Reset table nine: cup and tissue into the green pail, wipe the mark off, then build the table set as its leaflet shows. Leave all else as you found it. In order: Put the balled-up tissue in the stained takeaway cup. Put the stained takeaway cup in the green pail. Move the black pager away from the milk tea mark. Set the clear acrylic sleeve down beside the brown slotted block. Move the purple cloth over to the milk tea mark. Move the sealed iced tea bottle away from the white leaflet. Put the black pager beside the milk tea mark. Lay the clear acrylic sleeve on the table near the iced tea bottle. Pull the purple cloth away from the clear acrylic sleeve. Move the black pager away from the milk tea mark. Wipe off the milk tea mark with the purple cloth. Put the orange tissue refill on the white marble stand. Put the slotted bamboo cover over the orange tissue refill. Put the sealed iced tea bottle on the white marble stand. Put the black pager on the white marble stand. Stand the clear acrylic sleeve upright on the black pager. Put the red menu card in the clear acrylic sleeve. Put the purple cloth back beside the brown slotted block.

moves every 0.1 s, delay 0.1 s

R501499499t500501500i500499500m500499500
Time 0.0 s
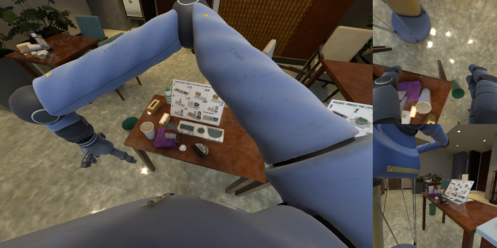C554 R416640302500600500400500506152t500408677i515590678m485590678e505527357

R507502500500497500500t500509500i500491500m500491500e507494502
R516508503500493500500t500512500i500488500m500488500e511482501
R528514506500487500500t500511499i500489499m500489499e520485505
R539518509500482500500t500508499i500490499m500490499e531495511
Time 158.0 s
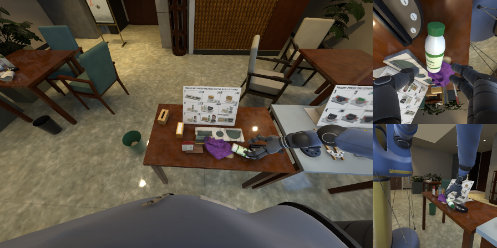C553 R601680338444579525454496411073t500451676i515547678m485547678e698556238

R505501498505500501500
hold
hold
hold
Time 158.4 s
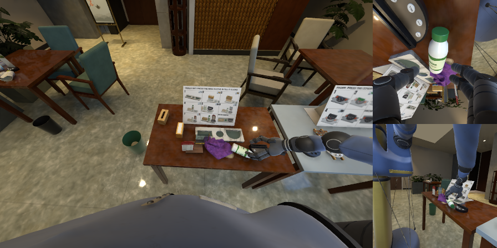C553 R603680338443576530454500411073t500451676i515547678m485547678e698556232

R497506499
R495514499
R494518500
R495518500499500499500
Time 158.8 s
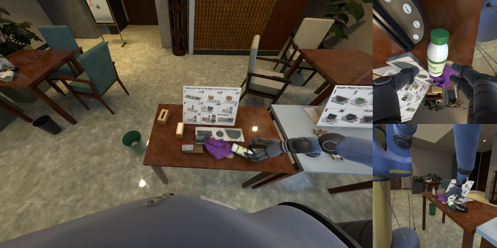C553 R602685338443576530454500411073t500451676i515547678m485547678e698557234

R495517500
R495517500
R495516500
R495514499
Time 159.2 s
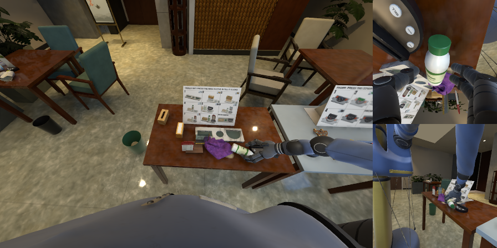C554 R600693338443577529454500411073t500451676i515547678m485547678e698559241

R497507499
hold
hold
hold
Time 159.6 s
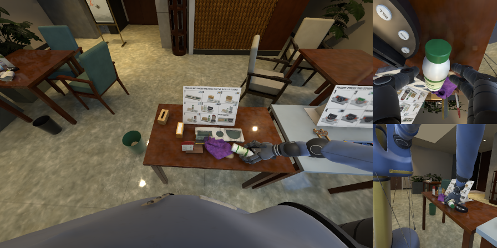C554 R599696338443577529454500411073t500451676i515547678m485547678e697560244

hold
Rt500505500i500495500m500495500
hold
Rt500505500i500495500m500495500
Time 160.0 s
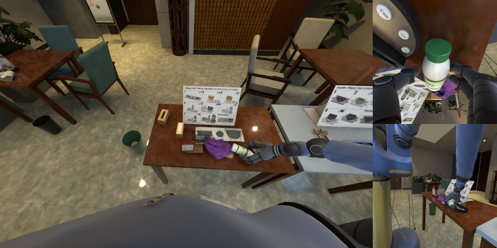C554 R599696338443577529454500411069t500453676i515545678m485545678e697560244

Rt500505500i500495500m500495500
Rt500505500i500495500m500495500
Rt500505500i500495500m500495500
Rt500505500i500495500m500495500
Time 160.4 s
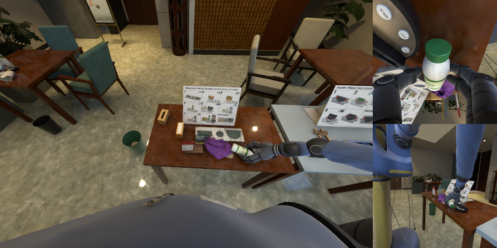C554 R599696338443577529454500411057t500459677i515540678m485539678e697560244

Rt500505500i500495500m500495500
Rt500505500i500495500m500501500
Rt500504499i500497499m500497499
Rt500513497i500491498m500490498
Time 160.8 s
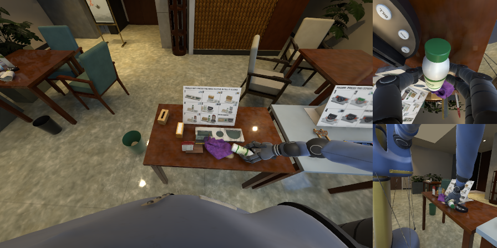C553 R599696338443577529454500411051t500463677i515537678m485538678e697560244

Rt500521494i500484496m500482496
Rt500523493i500482496m500481496
Rt500524492i500481495m500480495
hold
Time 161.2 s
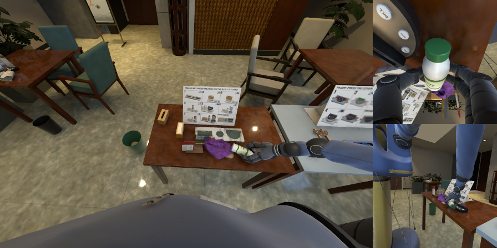C554 R599696338443577529454500411048t500465676i515535678m485536678e697560244

hold
R499487500
R499475500
R499467500499501500500
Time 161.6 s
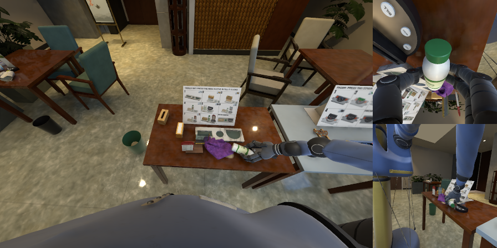C554 R599693339443577529454500411048t500465676i515535678m485536678e697560243

R501465502498502501500
R503471506493507504500
R505481510488513506500
R506486512486516507500
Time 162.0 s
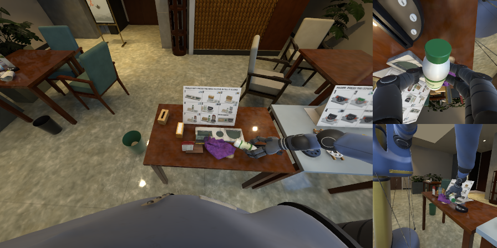C553 R600681341443577528447492416048t500465676i515535678m485536678e698557237

R506487513486516507500
R506487511486516507500
R506487511487516507500
R507488511487516507500
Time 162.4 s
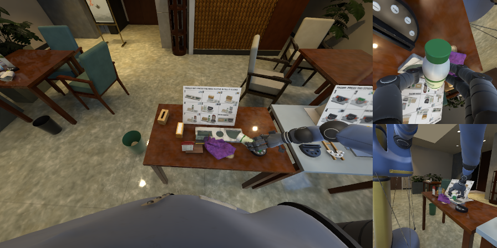C554 R603676346441577526430468436048t500465676i515535678m485536678e698556238

R507489512486516507500
R506490512486516507500
R506491512486515506500
R507492511486515506500
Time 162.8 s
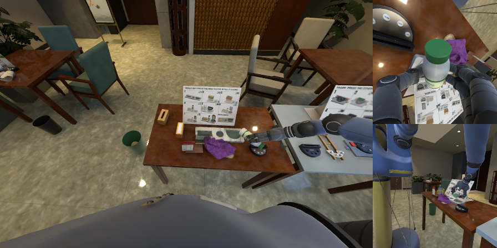C554 R607672351439576524422449463048t500465676i515535678m485535678e698556240

R507493511486516506500
R506494510486516506500
R506494510486515506500
R506494511486515506500
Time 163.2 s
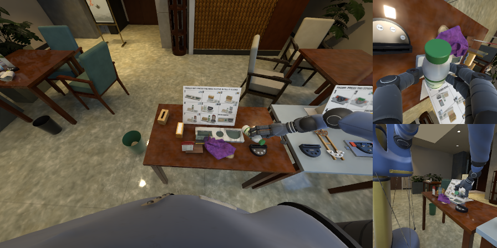C554 R610670356438575522422437495048t500465676i515535678m485535678e698556243

R506495512486516506500
R506496511486515506500
R507497510486515506500
R506497510486515506500e499498511
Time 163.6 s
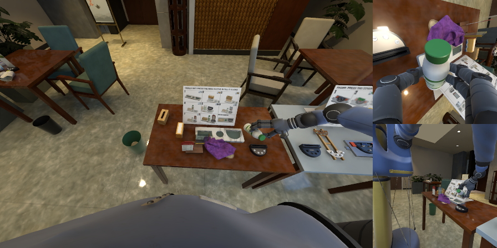C554 R613669361436574520431433527048t500465676i515535678m485535678e697556247

R506498510486515506500
R506498511486515506500
R507499510485515506500
R506499510485515505500
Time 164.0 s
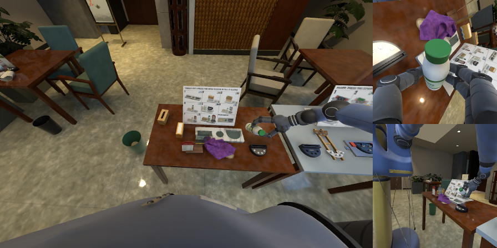C554 R616669366433572519447436556048t500465676i515535678m485535678e697556251

R506500510486515505500
R506500510486515506500
R506500510486514506500
R506501510486514506500
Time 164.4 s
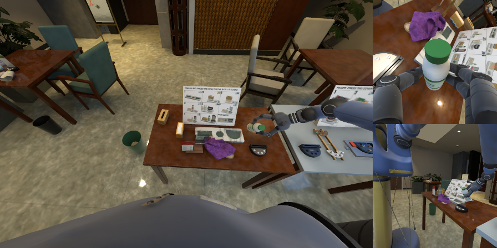C554 R619670370431570518465447577048t500465676i515535678m485535678e696557255

R506502509485514506500
R506502510485514505500
R506502510485514505500
R505502509485513506500e497504515
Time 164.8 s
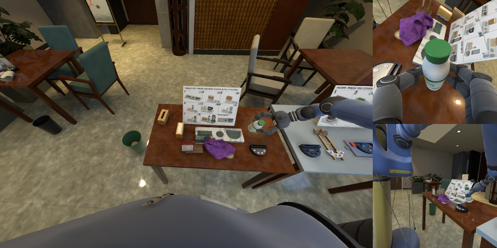C554 R622672376429568516490467594048t500465676i515535678m485535678e695559260

R506502509486513506500e497503513
R506502510486514505500
R505503508486513505500
R504506507489510504500
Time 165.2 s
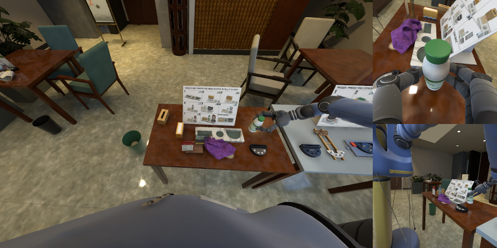C554 R625673380426565516512490599048t500465676i515535678m485536678e694560265

R503509505493507503500
R500513501497504502500
R500513500
R499508498
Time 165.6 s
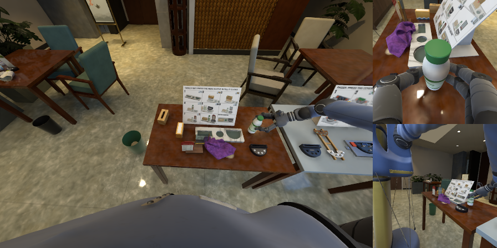C554 R626678382425564516521500598048t500465676i515535678m485536678e693563268

hold
hold
hold
R500501500499500500500
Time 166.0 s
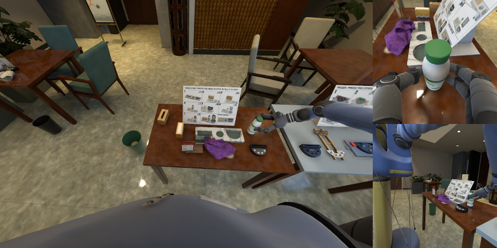C554 R626680382425564517521500598048t500465676i515535678m485536678e692564268

R500504500
R500506500
R500505499
R499502499
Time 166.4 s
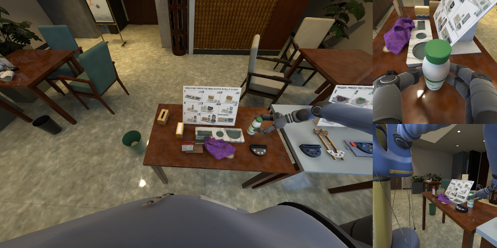C554 R626683382425564516521501598048t500465676i515535678m485536678e692565270

R498500499499500500500
hold
R498500499500500500500
hold
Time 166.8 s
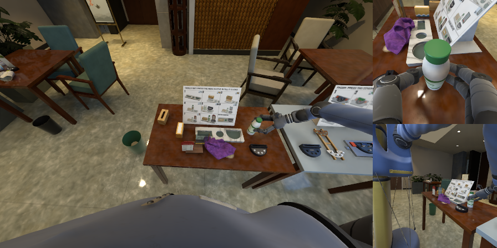C554 R626683383424564516521501598048t500465676i515535677m485535678e692566271

hold
R498499499t500518495i500486497m500485497
Rt500506499i500495499m500495499
Rt500499500i500501500m500501500
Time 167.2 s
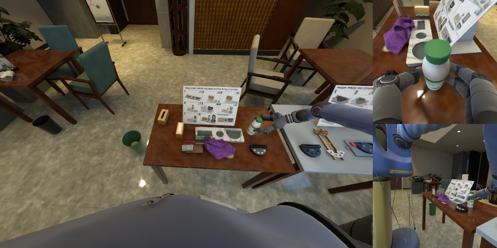C554 R626683383424563516521501598048t500465676i515535678m485536678e692566270

Rt500498500i500502500m500502500
Rt500497500i500503500m500503500
Rt500496500i500504500m500504500
Rt500487500i500512500m500513500
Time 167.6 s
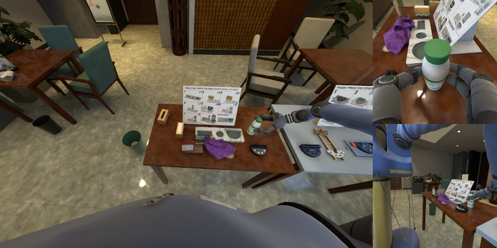C554 R626684382424563516521501598053t500462676i515538678m485538678e692566270

Rt500487500i500512500
R499497499
Rm500503500
hold
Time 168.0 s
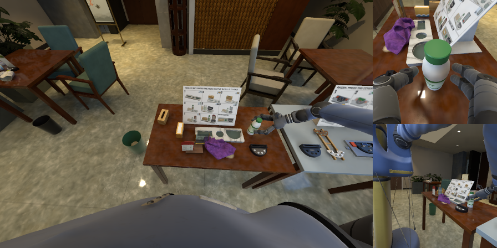C554 R626683382424563516521501598078t500449676i515550678m485550678e692566270

hold
R499498499
R499495499e499496505
R499489499e499490505
